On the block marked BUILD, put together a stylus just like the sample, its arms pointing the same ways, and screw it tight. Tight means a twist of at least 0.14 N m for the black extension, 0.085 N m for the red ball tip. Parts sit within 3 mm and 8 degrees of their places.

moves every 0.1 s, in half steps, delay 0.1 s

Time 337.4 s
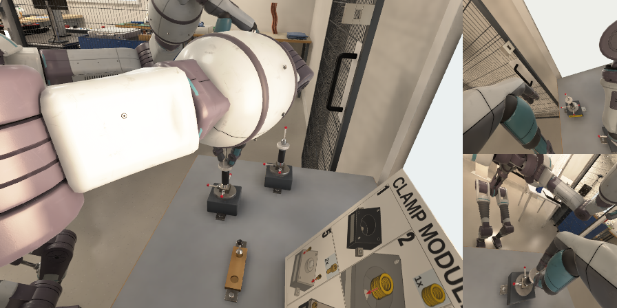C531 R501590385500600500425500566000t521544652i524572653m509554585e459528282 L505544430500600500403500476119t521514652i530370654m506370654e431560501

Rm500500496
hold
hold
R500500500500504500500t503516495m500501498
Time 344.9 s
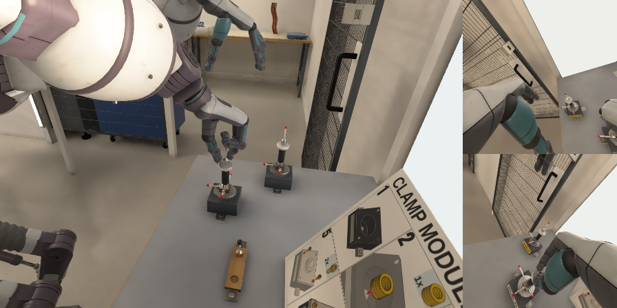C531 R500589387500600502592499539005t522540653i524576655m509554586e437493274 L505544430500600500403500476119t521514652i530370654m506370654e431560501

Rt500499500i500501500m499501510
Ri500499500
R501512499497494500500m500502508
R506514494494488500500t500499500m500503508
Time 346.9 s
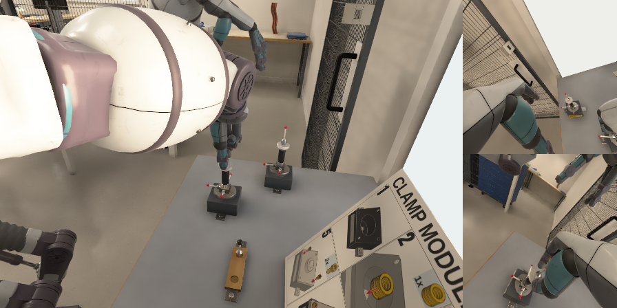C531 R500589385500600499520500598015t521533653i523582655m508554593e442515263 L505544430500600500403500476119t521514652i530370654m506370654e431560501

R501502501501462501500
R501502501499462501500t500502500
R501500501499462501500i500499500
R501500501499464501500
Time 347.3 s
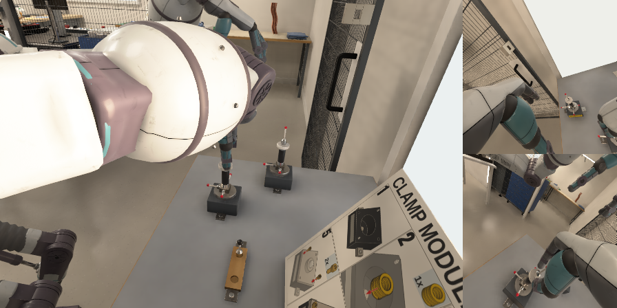C531 R500589385500600499493501600013t521535653i523581655m508554593e446521265 L505544430500600500403500476119t521514652i530370654m506370654e431560501

R500502500501464501500t500502500i500498500
R500502500500462500500t500506499i500494499m500500498
R500504500499468501500t500502500i500498500m501500500
R501500501499476501500m500500501
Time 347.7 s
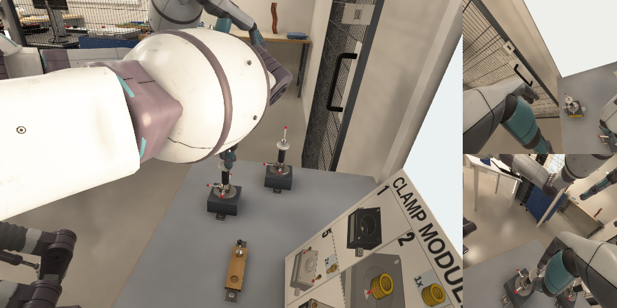C531 R501589385501600500468500595007t522538653i523578655m508554592e450525269 L505544430500600500403500476119t521514652i530370654m506370654e431560501

R501502501499486501500m500500501
R500500500
R500500500500498500500
hold
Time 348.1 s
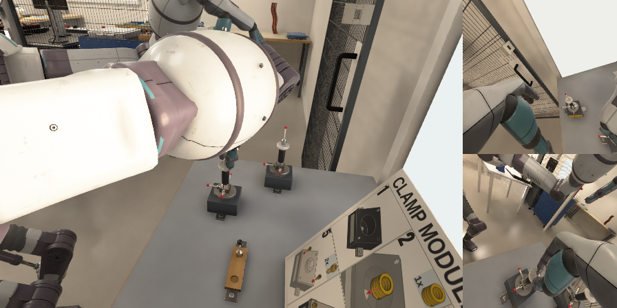C531 R501590386500600500460500592008t521538653i523578655m509554593e452526272 L505544430500600500403500476119t521514652i530370654m506370654e431560501

hold
Rt500502500i500499500
Rt500505500i500496500
Rt500506500i501495500
Rt500505500i501495500
Rt500500499i501495500
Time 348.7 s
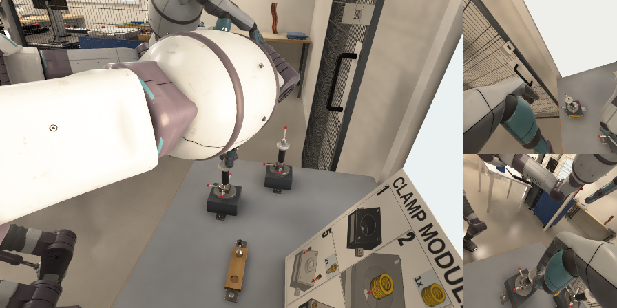C531 R501590385500600500460500591003t521541654i524575655m509554593e452526272 L505544430500600500403500476119t521514652i530370654m506370654e431560501

Rt500502500i500499500
Rt500506498i500496498m500500499
Rt501510497i501493497m500500496
Rt501513496i501490496
Rm500500496
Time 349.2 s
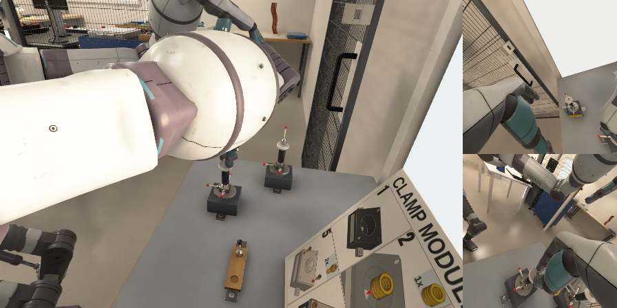C531 R501590385500600500460500591000t521543653i524573655m509554591e452526272 L505544430500600500403500476119t521514652i530370654m506370654e431560501

Rt501511497m500500496
Rm500500496
Ri501491498m500500496
hold
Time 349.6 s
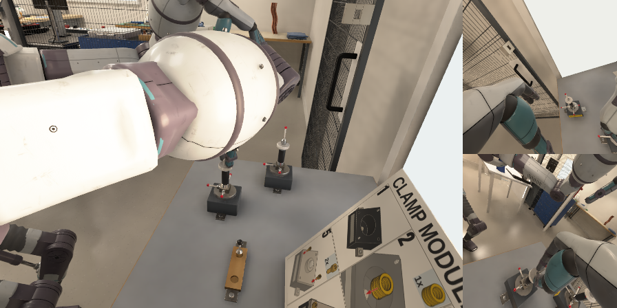C531 R501590385500600500460500591000t521543653i524572654m509555586e452526272 L505544430500600500403500476119t521514652i530370654m506370654e431560501

Rm500500496
hold
Rm500500496
hold
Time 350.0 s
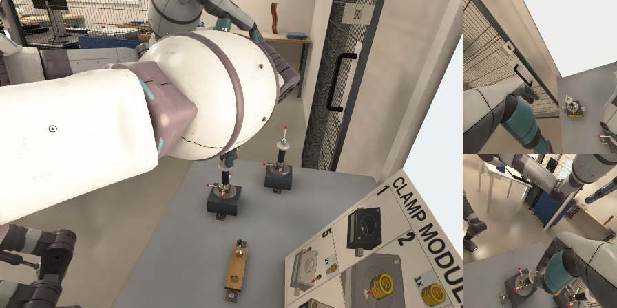C531 R501590385500600500460500591000t521543653i524572655m509555582e452526272 L505544430500600500403500476119t521514652i530370654m506370654e431560501

Rm500501498
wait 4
Rt501508498i501492498m500500501
Rt500498500i501502500m500500502
Rt499495500i501505500m500500503
Rt495497500i504503500m500500504
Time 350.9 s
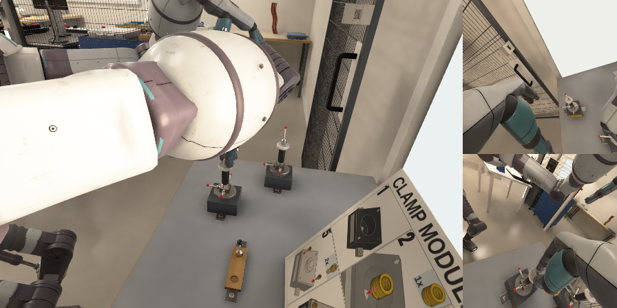C531 R501590385500600500460500591002t521542653i525573655m509556580e452526272 L505544430500600500403500476119t521514652i530370654m506370654e431560501

Rt490501500i508500500
Rt488506500i511495500m500500503
Rt490508500i509493500
Rt497508499i503492499m500500502
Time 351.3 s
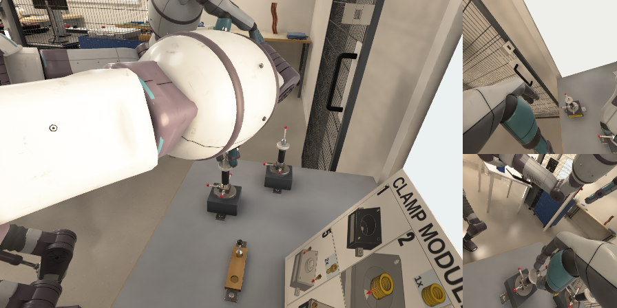C531 R501590385500600500460500591003t512541653i533574655m509555584e452526272 L505544430500600500403500476119t521514652i530370654m506370654e431560501

Rt505510499i497490498
Rt510511499i494489497
Rt511506500i496493498m500500501
Ri497494498
